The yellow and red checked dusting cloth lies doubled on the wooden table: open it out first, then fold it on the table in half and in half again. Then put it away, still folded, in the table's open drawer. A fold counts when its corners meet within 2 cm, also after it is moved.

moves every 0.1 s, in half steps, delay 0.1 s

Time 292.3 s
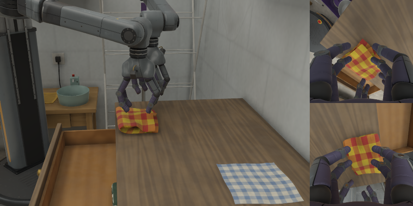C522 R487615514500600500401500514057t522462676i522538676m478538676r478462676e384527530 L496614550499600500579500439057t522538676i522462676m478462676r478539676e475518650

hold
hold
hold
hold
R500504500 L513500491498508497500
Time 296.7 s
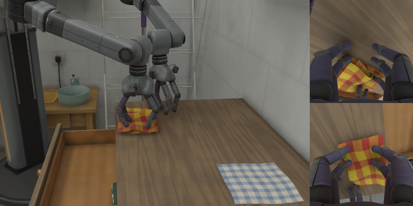C522 R486630513500600500401500514057t522462676i522538676m478538676r478462676e388533537 L509631547509599489564486424057t522538676i522462676m478462676r478539676e473527648

Ri500499499 L508466495
L513470472501500497500m500500499
L511490450504500495500m500501500
Ri500499500 L504510450506500494500
L496524464504500495500m500501500
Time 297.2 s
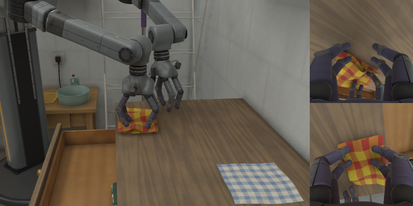C522 R486630513500600500401500514057t522462676i522538675m478538676r478462676e388533537 L512626541511599491564486424057t522538676i522462676m478461676r478539676e470525642

Rm500500499r500499501 L499530484
Ri500499501 L502528496
L503518501
Rt500500499
hold
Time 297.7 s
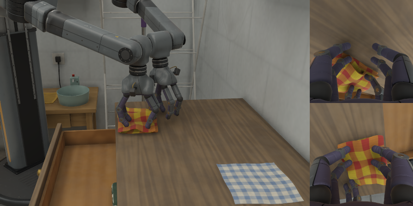C522 R486630513500600500401500514057t522461676i522538676m478538675r478462676e388533537 L511631538512599492563486424057t522538676i522462676m478462675r478539676e465529634

Rr500499500 L502508499
Rt499500500m500500501 L500508500m500499501
L499508506
Rt499501501 L499508513
Rt500501501 L499506517
Ri500500501 L499506520m500495502
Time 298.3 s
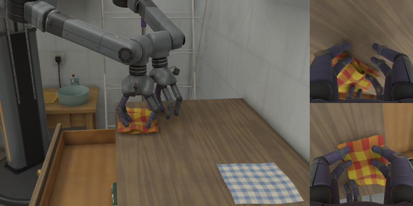C522 R486630513500600500401500514057t522462675i522538676m478538676r478462676e388533537 L510631539512599492564486424057t522538676i522462676m478466675r478539676e466529636

Ri500500501 L499506520m500493502
Ri500500501 L499506517m500492502
Ri500500499 L500506512m500490502
Lm500489502
Rt501500500r500498500 Lm500488502
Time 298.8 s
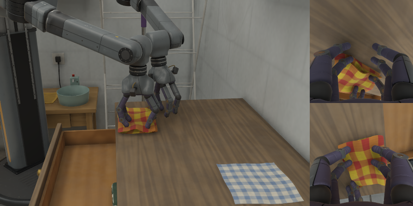C522 R486630514500600500401500514057t522462676i522538676m478538676r478462676e388533537 L510631542512599492564486424057t522538676i522462676m478467675r478539676e469527641

Lm500488502
R499506498t500504500i500497501m500496500r500503500 L499502503m500487502
R499490498t500512500i500489501m500488500r500511500 L499486503m500487502
R497474499500500500500t500512500m500488500r500512500 L502470503
R495468503500492500500t500505500i500489500m500494500r500510500 L504456502
R494470509500482500500t500503500m500495500 L506452501m500505499
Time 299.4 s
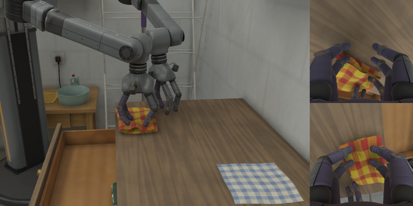C522 R486628514500600500401500513040t522472676i522531676m478530676r478470676e386532534 L510628543512599492564486424057t522538676i522462676m478455677r478539676e471525643

R491480515500474500500t500507498i500490497m500490497r500508498 L507462500m500508499
R489490516500468500500t500520493i500476490m500474490r500523491 L507474500
R489494516500466500500t500500501i500501500m500500501r500499500 L510482501m500504499
R489494516503468501500t500494502i500508503m500508503r500493503 L513486501
R489496516503468501500 L514484503
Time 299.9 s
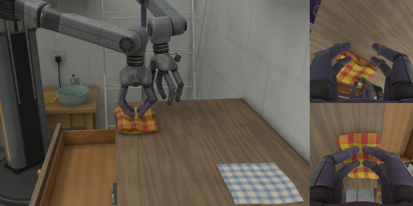C522 R483623517500600499401500488007t522486672i522511671m478511671r478488671e381530528 L512618543513599492563486424057t522538676i522462676m478461676r478539676e472521644

R489496516500466500500t500496501 L514480503
R489498516500466500500 L518476505500502500500
R488500515500466500500 L522472508500504500500
R488504515500466500500 L526470511499512498500
R490506514500468500500 L530468514498518497500
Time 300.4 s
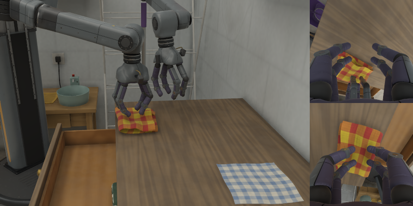C522 R480622522500600500410500457030t522475676i522525676m478525676r478475676e378529525 L517612544513599492562486423057t522538676i522462676m478462676r478539676e473519645

R492508510500476500500 L533462514498516497500
R495508508500484500500 L531456511499512498500
R498508504 L523460506
R498508501 L514468503
L504482500
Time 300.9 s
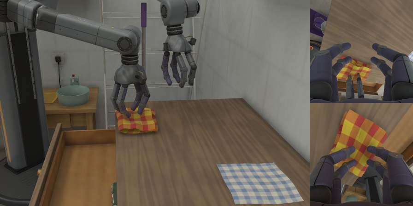C522 R479624524500600500420500440030t522475676i522525676m478525676r478475676e376530524 L525602547513599489552484416057t522538676i522462676m478462676r478539676e476515650

hold
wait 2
L500500500
hold
Le500494500
L498498501
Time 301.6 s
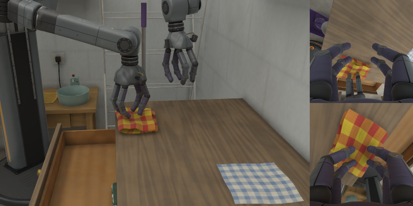C522 R478625524500600500420500440030t522475676i522525676m478525676r478475676e376530524 L526600547513599489552484416057t522538676i522462676m478462676r478539676e476514650

hold
hold
hold
R500514500
R500528500
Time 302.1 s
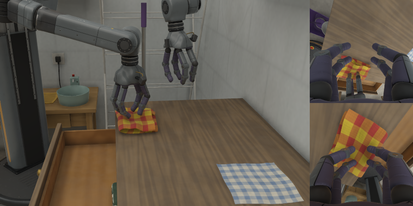C522 R479625524500600500420500440030t522475676i522525676m478525676r478475676e376531524 L526600547513599489552484416057t522538676i522462676m478462676r478539676e476513650

R498532501
R500526500
R500516500500500500500
hold
Rr500499500
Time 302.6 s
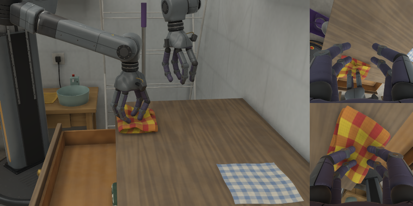C522 R479630524500600500420500440031t522475676i522525676m478525676r478476676e377533526 L525599548513598489552484416057t522538676i522462676m478462676r478539676e476513650

hold
hold
R499508498500516500500
R500508496500532500500
R498508494501538502500r500498501
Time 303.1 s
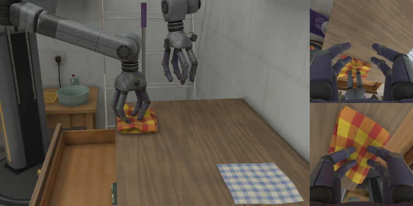C522 R479630524500600500415500447030t522475676i522524675m478525676r478476675e377533526 L525599548513599489552484416057t522538676i522462676m478462676r478539676e476513650

R497508492501540502500i500501501
R497508492500540500500
R497508492500540500500t500500499i500502501m500499500
R497508492500540500500i500503501
R497508492499540503500r500497501
